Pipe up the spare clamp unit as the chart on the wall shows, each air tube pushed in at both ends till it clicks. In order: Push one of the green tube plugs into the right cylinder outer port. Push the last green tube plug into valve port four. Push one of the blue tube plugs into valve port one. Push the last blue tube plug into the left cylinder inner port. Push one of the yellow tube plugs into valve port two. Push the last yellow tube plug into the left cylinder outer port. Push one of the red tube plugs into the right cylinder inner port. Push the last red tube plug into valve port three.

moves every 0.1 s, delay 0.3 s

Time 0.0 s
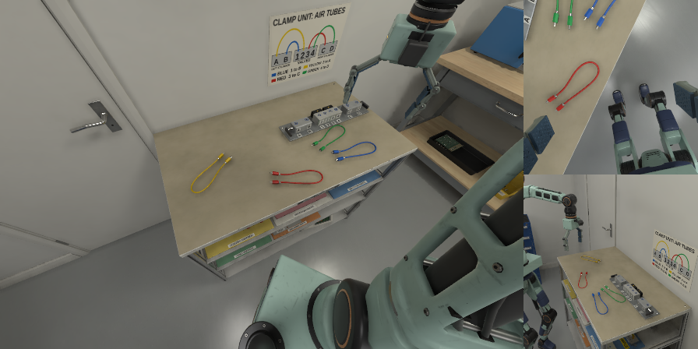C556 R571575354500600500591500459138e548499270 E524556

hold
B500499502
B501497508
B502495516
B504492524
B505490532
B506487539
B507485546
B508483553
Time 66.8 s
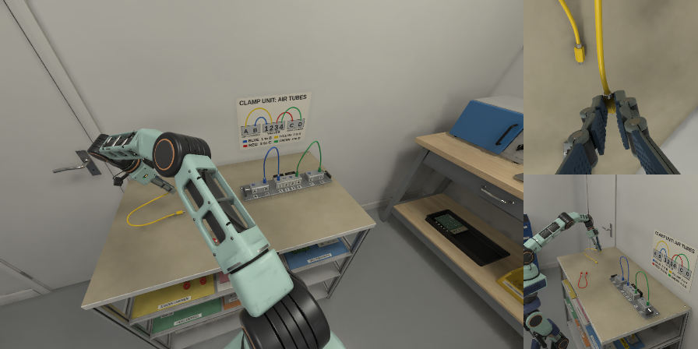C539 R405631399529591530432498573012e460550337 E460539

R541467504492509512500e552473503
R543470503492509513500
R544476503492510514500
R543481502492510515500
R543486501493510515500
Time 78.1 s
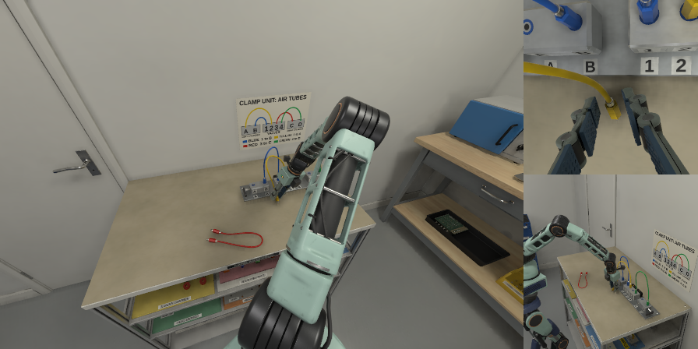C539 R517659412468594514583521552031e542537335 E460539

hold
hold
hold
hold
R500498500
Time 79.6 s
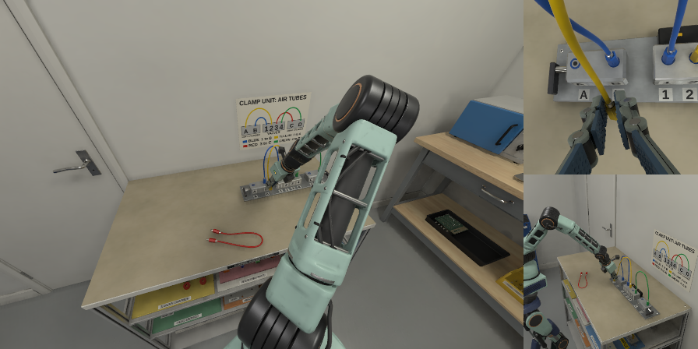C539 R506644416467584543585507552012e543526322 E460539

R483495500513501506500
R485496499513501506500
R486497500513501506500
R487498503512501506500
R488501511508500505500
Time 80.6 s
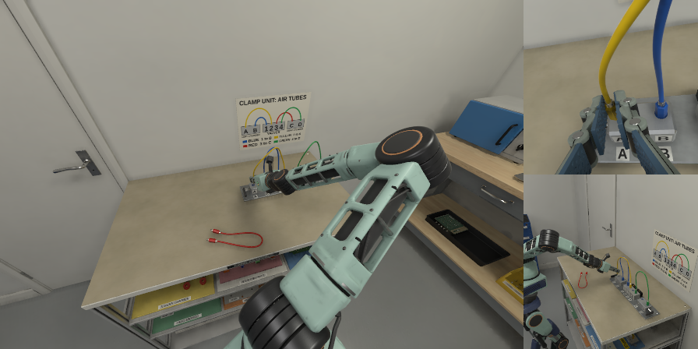C539 R490642422460555573588500548012e567547322 E460539

hold
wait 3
R500501500
R500504500
R500507501
R500508501
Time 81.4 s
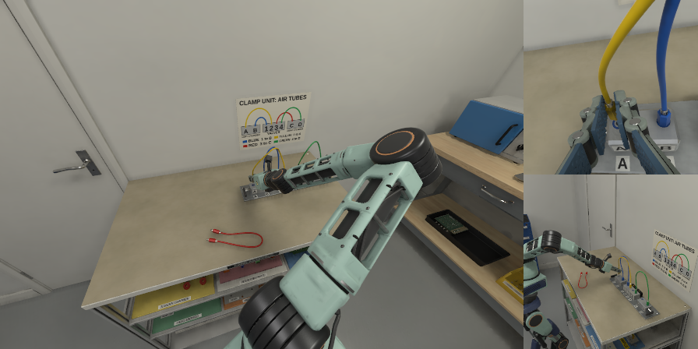C539 R489642424460555573588500548012e566549325 E460539

R500507500
R499506499
R499506500
R500504500
hold
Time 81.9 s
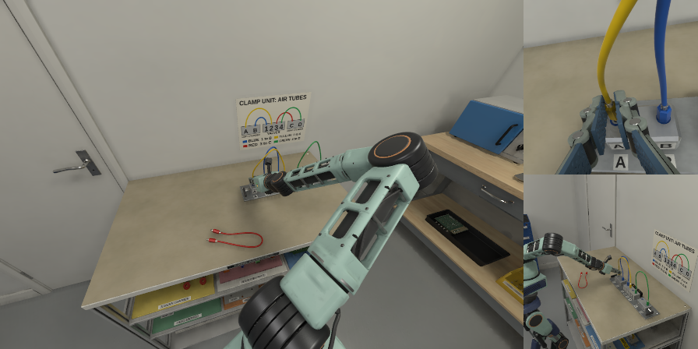C539 R489646425459555573588500548012e567552326 E460539

hold
R500505500
R500508500
R500509500
R500511500
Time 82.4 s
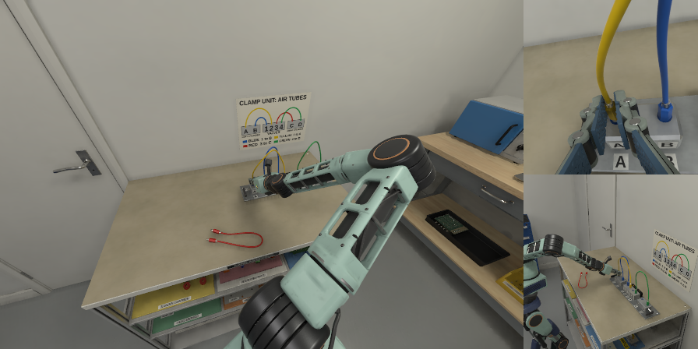C539 R489647425459554573588500548012e567553327 E460539

R500512500
R500510500
hold
hold
R500506500
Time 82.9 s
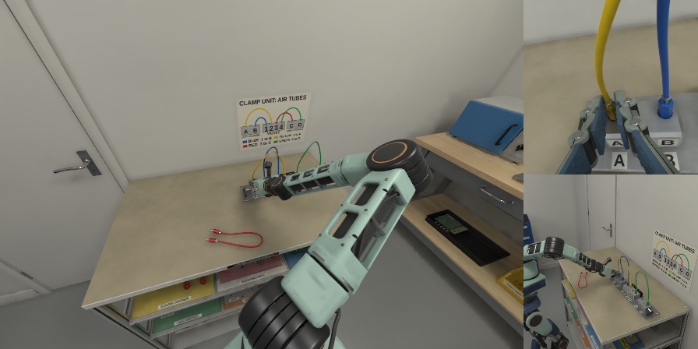C539 R489649425459553574588500548012e568556328 E460539

R500503500
R500501500
R500498500
hold
hold
R501498499501500500514
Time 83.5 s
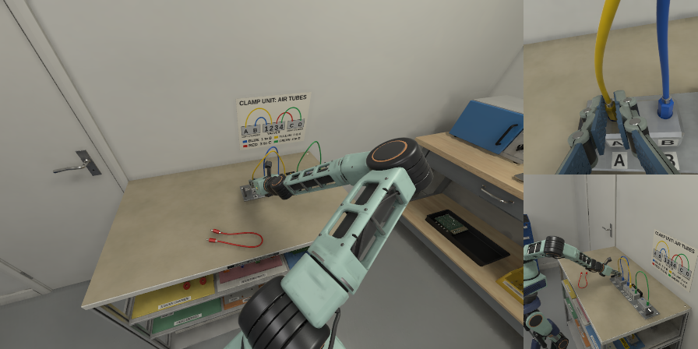C539 R489649425459554573588500548012e567555328 E460539

R501498499501500500510
hold
R499500500
R500499499
R504493492e505495491
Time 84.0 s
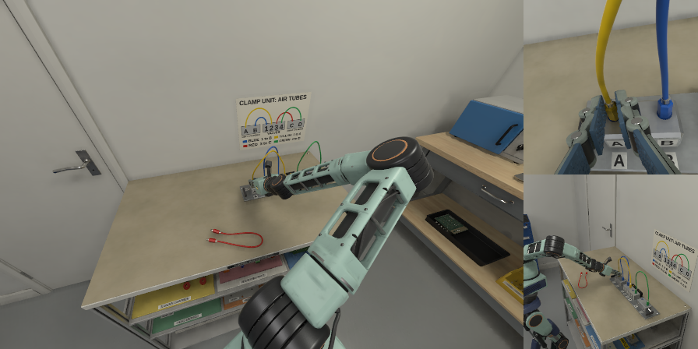C539 R489648425460554574588500548022e567554327 E460539

R509486484499500500509e508488482
R513478475498500500500e506475472
R513474468496500499500
R506478467491500498500
R498486470485501498500
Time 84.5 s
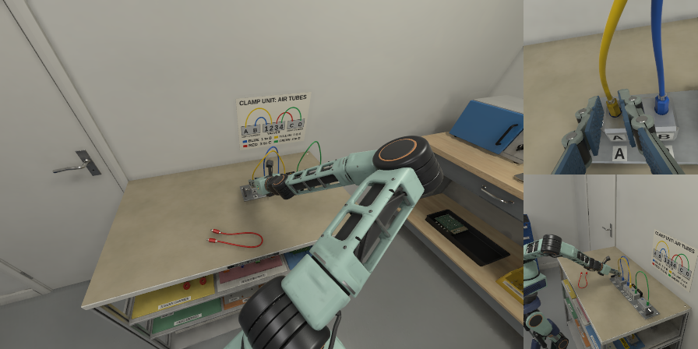C539 R492644420460555573588500548026e570548320 E460539

R494492473482502498500
R493494475481503498500
R493494477481505499500
R492494479482507500500
R492495480483509500500
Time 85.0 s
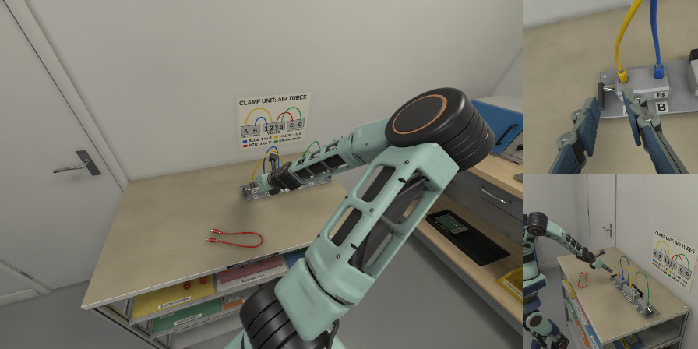C539 R493635404463569562589507546031e556526310 E460539

R492496480484510500500
R492496481485511500500
R493497482486512500500
R492498483487513501500
R492500484487513501500
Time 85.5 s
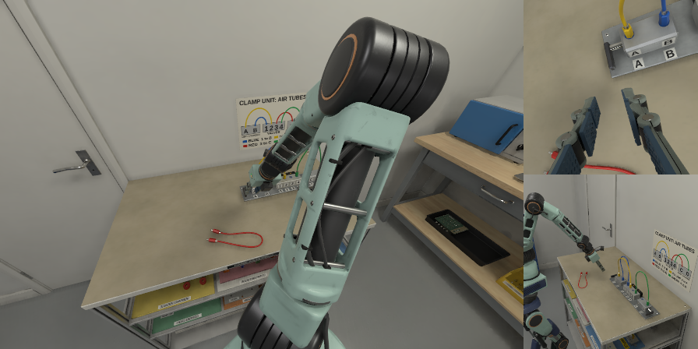C539 R489633392469586540594520529031e526509305 E460539

R493501485488514501500
R493502486489515500500
R493503487489515500500
R493503488490515500500
R493504489491516500500
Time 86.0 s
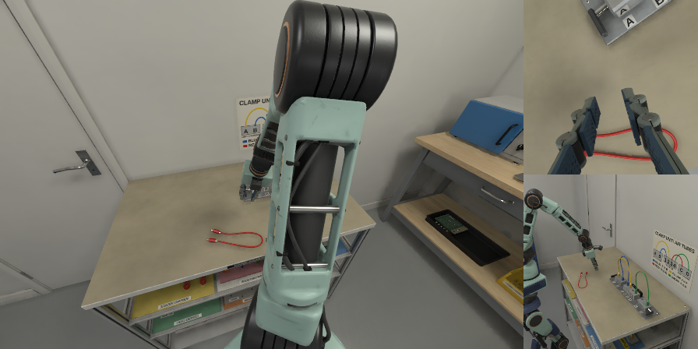C539 R485632383476594525597525499031e513506302 E460539

R493504490491516501500
R494504490491516501500
R494505490491517500500
R493505490491516500500
R493505491492516501500
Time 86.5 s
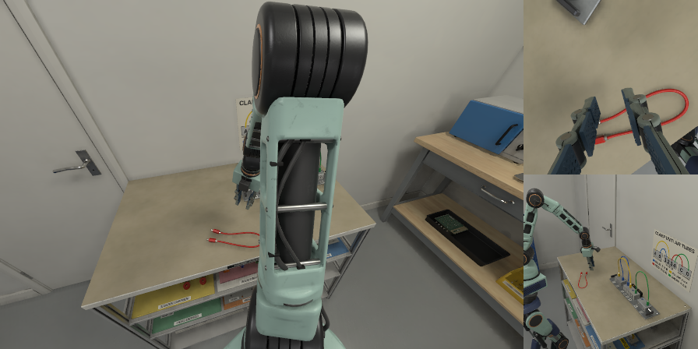C539 R481634377481597514591523466031e508507304 E460539

R493505491492516502500
R493505490492516503500
R493504491492517503500
R493504491492516504500
R492505491492516504500
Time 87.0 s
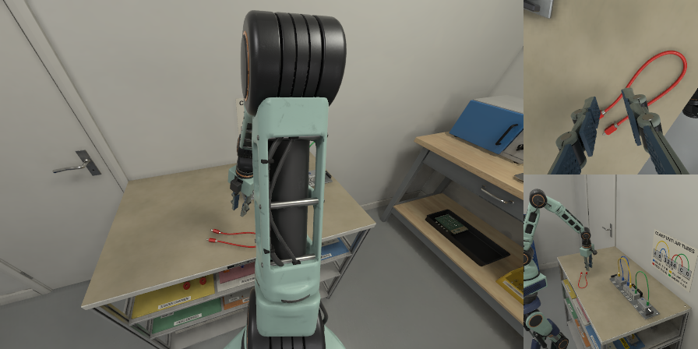C539 R477636371482598503576516437031e505508306 E460539

R493506491492516504500
R492505490493516505500
R493505490493516506500
R493504491493516507500
R493505491494516507500
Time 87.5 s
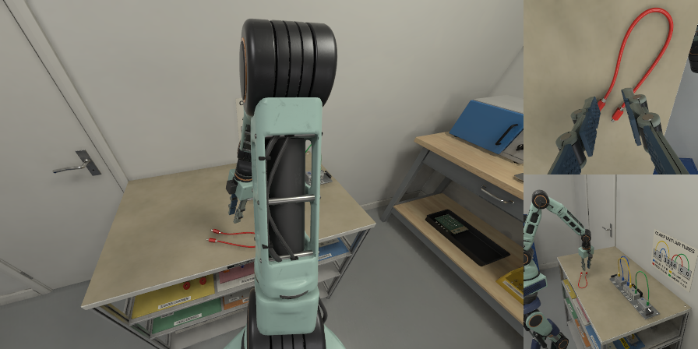C539 R473639366475597495551509414031e504509309 E460539

R492506491495515507500
R491508492496515507500
R489513494497513507500e510505510
R488518496498510506500e511508515
R490516498499507505500
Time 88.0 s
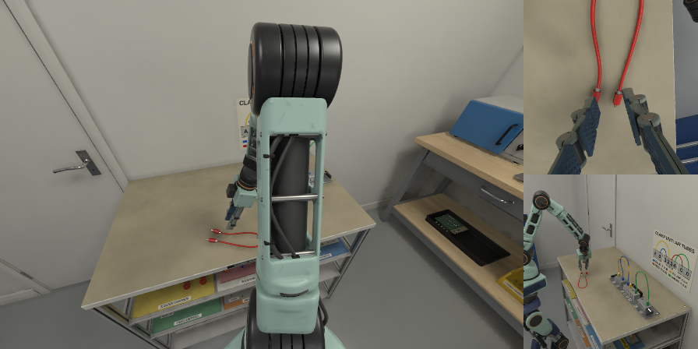C539 R469642361461592494522503402031e507510311 E460539

R492512499499504503500
R496506500500502501500
R499502500
hold
hold
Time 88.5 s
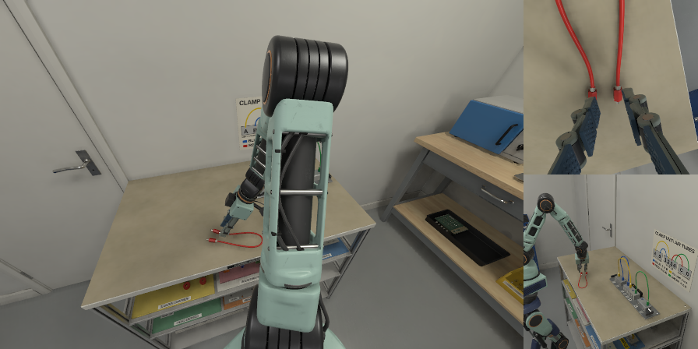C539 R463650359452588497505500400031e511513317 E460539

R497503499500503501500
R493508496500507501500
R490511494500509501500
R489512493500510501500
R490512494500509501500
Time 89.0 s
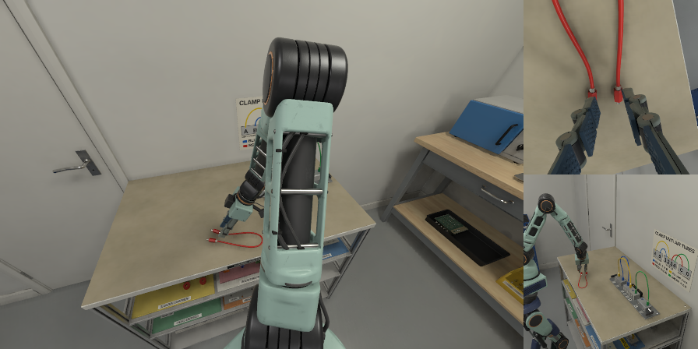C539 R463651359451587499502500400031e511514318 E460539

R491512495500507501500
R491511498500505501500
R490510500
R491509500
R492507501
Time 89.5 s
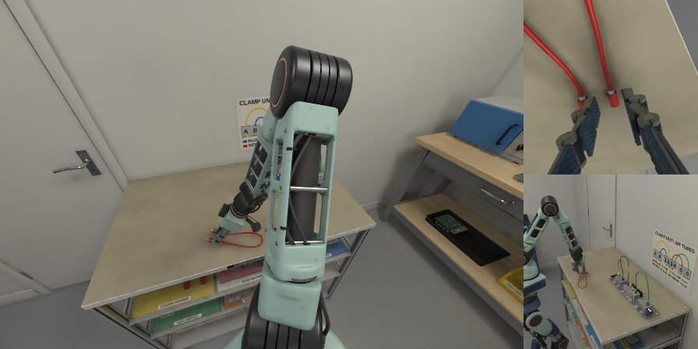C539 R457657356450586507486500401031e515517322 E460539

R496504501
hold
hold
hold
R500500500500500500468
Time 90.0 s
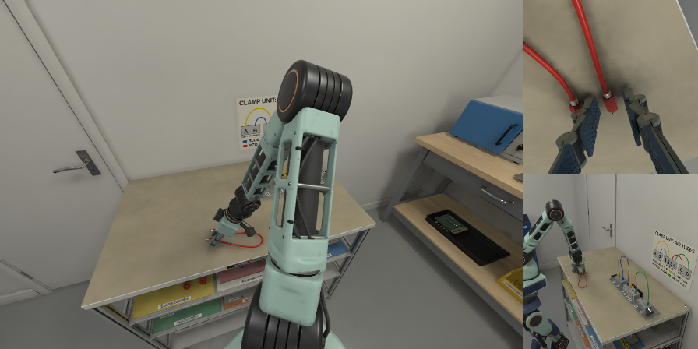C539 R453662356450586508484500401031e519522328 E460539

hold
hold
hold
hold
hold
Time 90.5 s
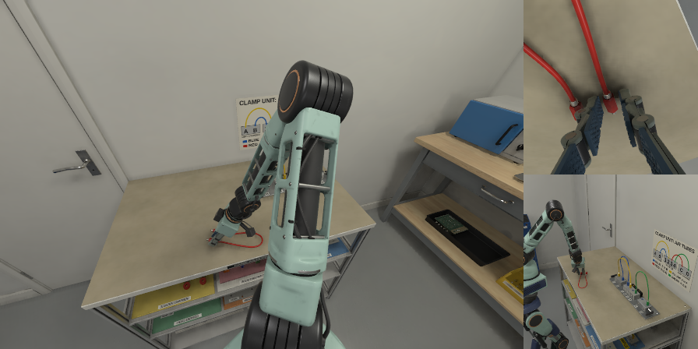C539 R453662356450586508484500401018e519522328 E460539

R500495500
R500487500
R500480500
R500477500
R500479500
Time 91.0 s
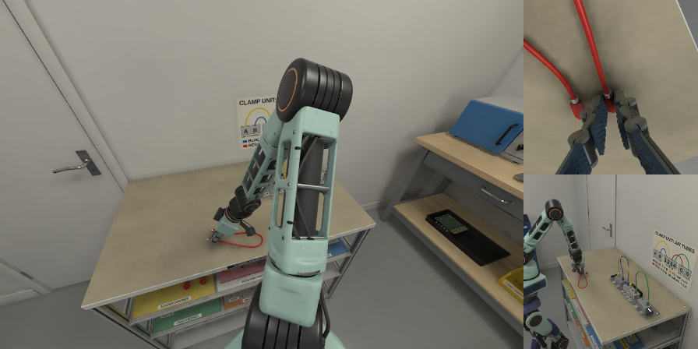C539 R453660356450586508484500401012e518521327 E460539

R500484500
R500491500500500500500
hold
hold
hold
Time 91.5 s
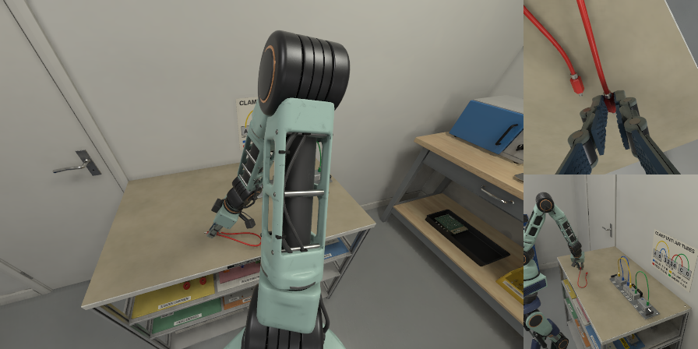C539 R453649356450586508484500401012e510512315 E460539

R505498501500496499500
R512496501501492498500
R519495501501488496500
R524495501501485495500
R526494502501484495500
R527494503502483495500
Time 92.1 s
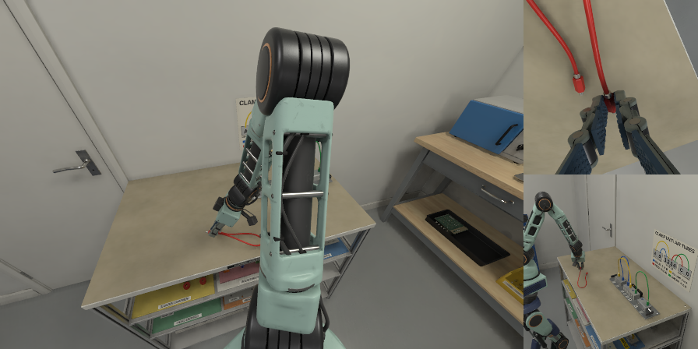C539 R455648356451587506490501401012e509511313 E460539

R528493502503482495500
R528493501503482495500
R527494501503482495500
R527494502503482495500
R527494502503482496500
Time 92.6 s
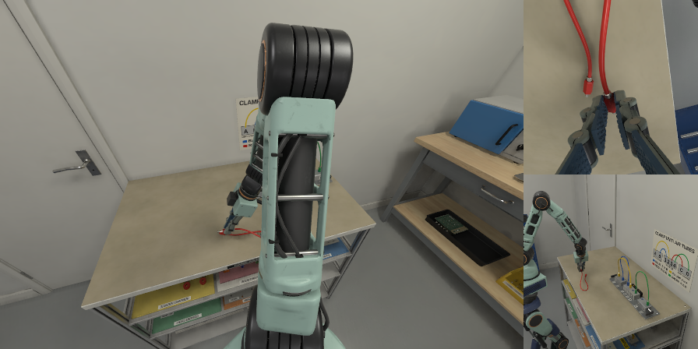C539 R470645357458591495521504402012e509510311 E460539

R527493502504482496500
R527493502504482496500
R526493502504483497500
R526493502505482497500
R527493502505482497500
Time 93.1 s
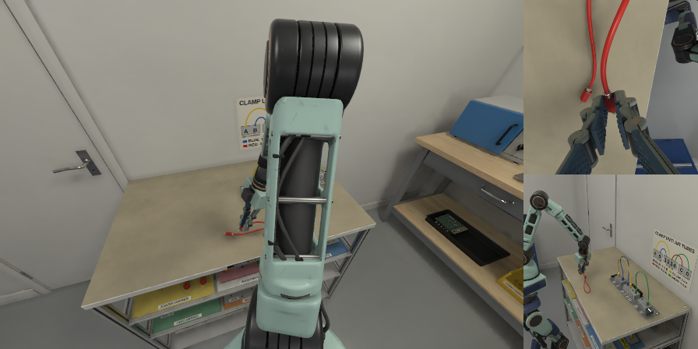C539 R485641358469594489553508416012e511509308 E460539

R527493502505483498500
R527494503505483499500
R527494502505482499500
R526494502505482498500
R526493502505482499500
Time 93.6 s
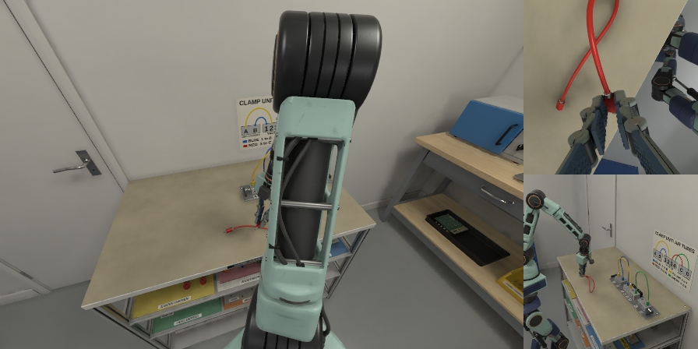C539 R501637359478597489581512442012e514507304 E460539

R526493502505482500500
R528493502505482500500
R527493503505483500500
R526493504506483500500
R527493505507483500500
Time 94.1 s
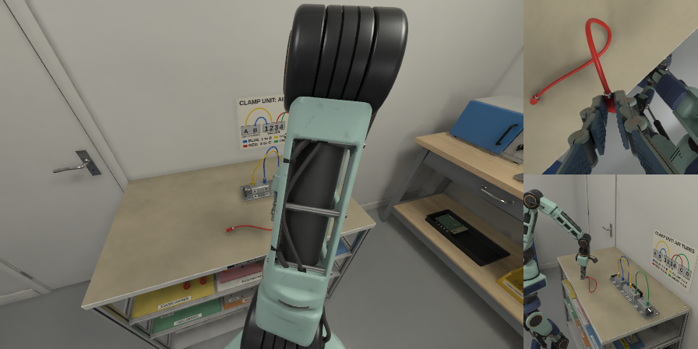C539 R514634360482598491595515471012e516506302 E460539

R528492507507483501500
R527492510508483501500
R527492512509484501500e512500496
R527491513510485501500e513501496
R527491515511485502500
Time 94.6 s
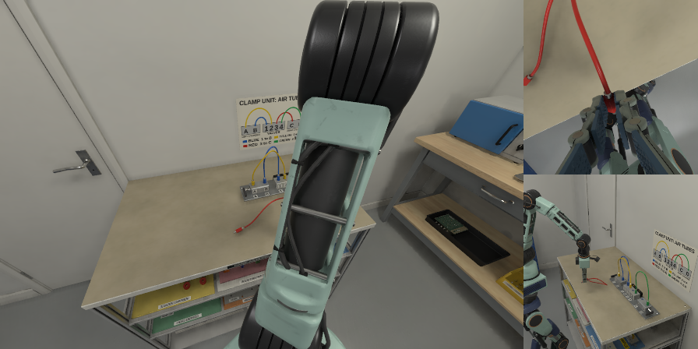C539 R529629362483598497598518505012e520506299 E460539

R526491517512485502500
R527489519513486503500
R527488522514488503500
R526488524514489504500
R525488525515489505500
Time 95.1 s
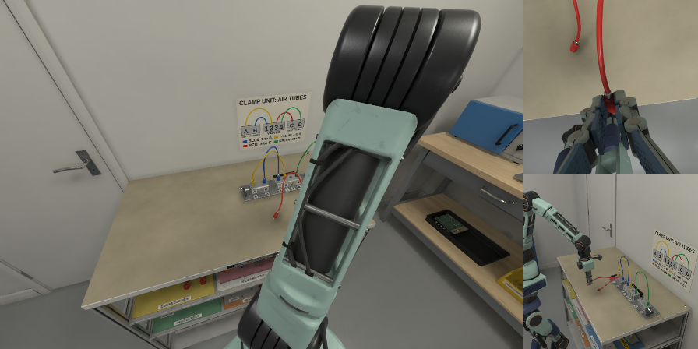C539 R546624371478597512590516540012e529507298 E460539

R525488527516491506500
R524488529516493507500
R524488531516494507500
R523489532517495508500
R522488533517496509500e538524503
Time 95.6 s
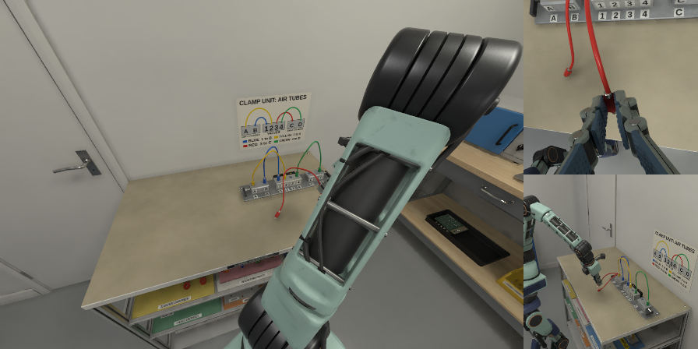C539 R558618383466589530580511559012e539511299 E460539

R520488534517497509500e538527503
R519491534516498509500
R516497534515498510500
R508510533512496509500
R501524531509494507500
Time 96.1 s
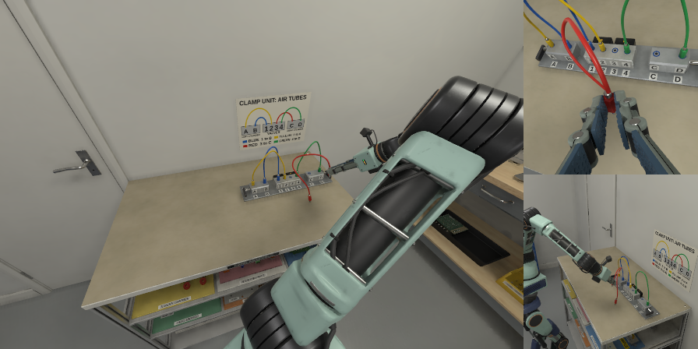C539 R571612401450571550573503569012e558524302 E460539

R495531529506494505500
R492533526503495504500
R491530525502497502500
R491527525501498501500
R491523525
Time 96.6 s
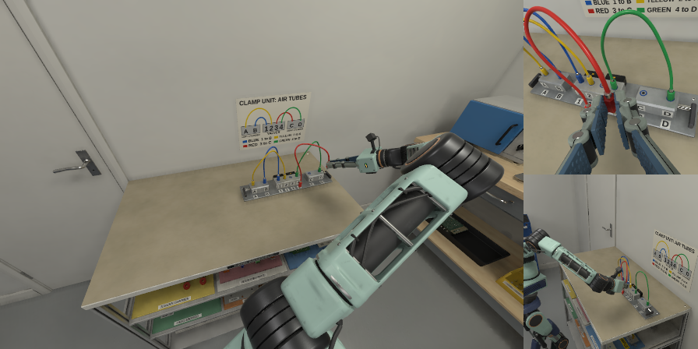C539 R575619418436552557566499575012e574547313 E460539

R491522526
R492521527
R492520527
R492518525
R493516523
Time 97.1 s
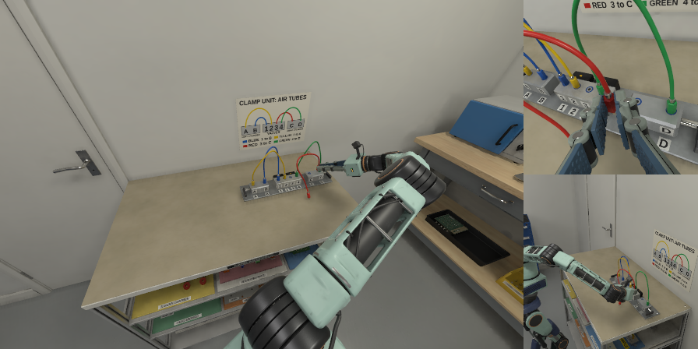C539 R570633432432549554562500578012e574565326 E460539

R496512517
R497509511
R499504505
hold
hold
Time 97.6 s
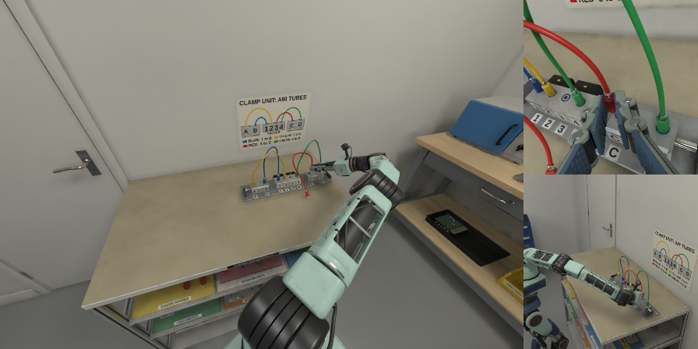C539 R566643445432550554562500578012e569582336 E460539

hold
hold
R499504501
R499508501
R500510501
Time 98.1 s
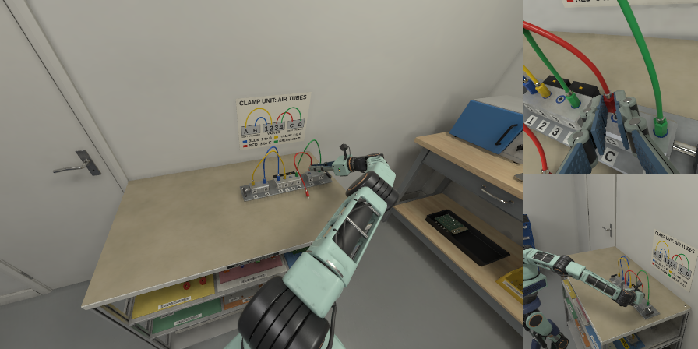C539 R566644446432549555563499578012e568583337 E460539

R501508500
R500505500
hold
hold
hold
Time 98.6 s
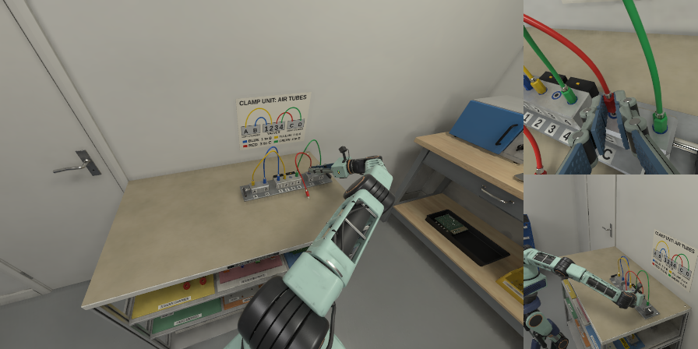C539 R566647446432549555563499578012e568587338 E460539

hold
hold
R499505500
R499508500
R500510500
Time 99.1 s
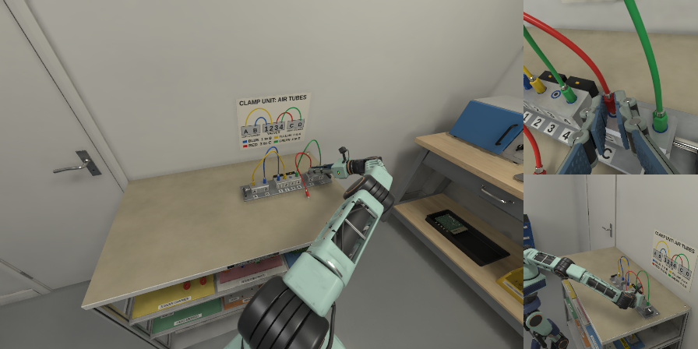C539 R566648446432549555563499578012e568587338 E460539

R500511500
R499512500
R499513500
hold
R500509500
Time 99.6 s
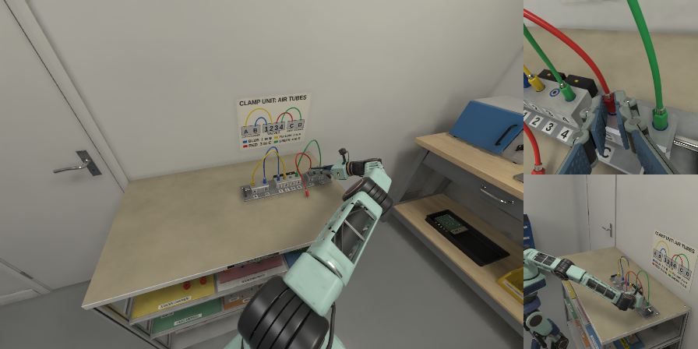C539 R566649447432548555563499578012e568589338 E460539

R500506500
R500503500
R500500500
R500498500
hold
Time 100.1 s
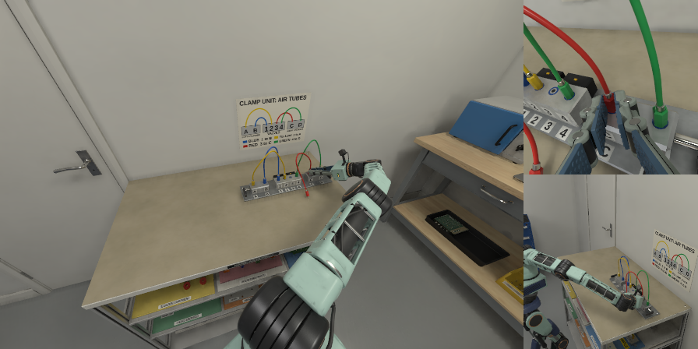C539 R566650447432548555563499578012e568590338 E460539

R500498500
hold
hold
R500498500501500500514
R500498500501500500511
hold
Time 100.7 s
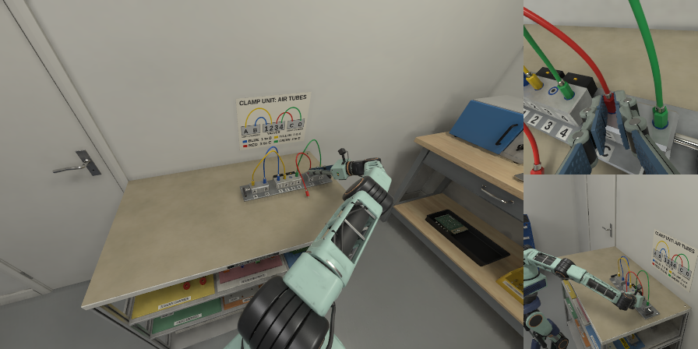C539 R566650446433550555563499578012e567588338 E460539

hold
R504498497
R510491491
R517482485499500500500
R522474479
